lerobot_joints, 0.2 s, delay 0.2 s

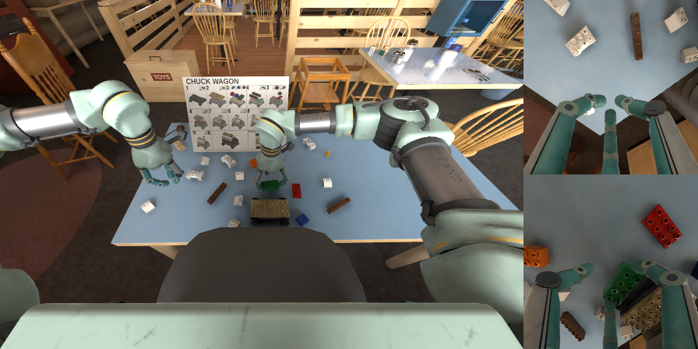R joints 89 16 -103 95 -120 92 43, 483 -27 768, 0 0 -100, -99 -16 0, 65, tips 0 -37 147, 37 19 147, -37 20 147. L joints 99 58 -99 120 -119 105 -74, 420 280 861, 0 0 -100, -23 -97 0, 16, tips 0 16 146, 14 -8 146, -13 -8 147. Torso joints 259. Base. Head 0 52. Camera 101 2 1288, 62 0 -79, 0 -100 0
{"right_j1.pos": 88.9, "right_j2.pos": 15.9, "right_j3.pos": -102.8, "right_j4.pos": 95.0, "right_j5.pos": -119.9, "right_j6.pos": 91.7, "right_j7.pos": 42.9, "right_grip.pos": 45, "right_thumb_x.pos": 0.0, "right_thumb_y.pos": -37.0, "right_thumb_z.pos": 146.9, "right_index_x.pos": 37.0, "right_index_y.pos": 19.4, "right_index_z.pos": 147.2, "right_middle_x.pos": -36.9, "right_middle_y.pos": 20.1, "right_middle_z.pos": 147.1, "left_j1.pos": 99.0, "left_j2.pos": 57.6, "left_j3.pos": -98.7, "left_j4.pos": 120.0, "left_j5.pos": -119.4, "left_j6.pos": 104.8, "left_j7.pos": -74.3, "left_grip.pos": 11, "left_thumb_x.pos": 0.0, "left_thumb_y.pos": 15.7, "left_thumb_z.pos": 146.5, "left_index_x.pos": 13.9, "left_index_y.pos": -8.3, "left_index_z.pos": 146.3, "left_middle_x.pos": -13.3, "left_middle_y.pos": -8.2, "left_middle_z.pos": 146.8, "t1.pos": 258.8, "forward.pos": 0.0, "left.pos": 0.0, "turn_left.pos": 0.0, "pan.pos": 0.0, "tilt.pos": 51.6}

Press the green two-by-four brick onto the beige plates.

{"right_j1.pos": 89.5, "right_j2.pos": 18.0, "right_j3.pos": -99.7, "right_j4.pos": 99.4, "right_j5.pos": -121.7, "right_j6.pos": 96.4, "right_j7.pos": 63.3, "right_grip.pos": 34, "right_thumb_x.pos": 0.0, "right_thumb_y.pos": -37.0, "right_thumb_z.pos": 147.0, "right_index_x.pos": 12.3, "right_index_y.pos": 14.6, "right_index_z.pos": 141.0, "right_middle_x.pos": -12.5, "right_middle_y.pos": 14.2, "right_middle_z.pos": 141.0, "left_j1.pos": 99.0, "left_j2.pos": 57.6, "left_j3.pos": -98.7, "left_j4.pos": 120.0, "left_j5.pos": -119.5, "left_j6.pos": 104.8, "left_j7.pos": -74.3, "left_grip.pos": 11, "left_thumb_x.pos": 0.0, "left_thumb_y.pos": 16.2, "left_thumb_z.pos": 146.3, "left_index_x.pos": 13.9, "left_index_y.pos": -8.4, "left_index_z.pos": 146.2, "left_middle_x.pos": -13.2, "left_middle_y.pos": -8.2, "left_middle_z.pos": 146.8, "t1.pos": 258.8, "forward.pos": -0.2, "left.pos": 0.0, "turn_left.pos": 0.0, "pan.pos": 0.1, "tilt.pos": 51.6}
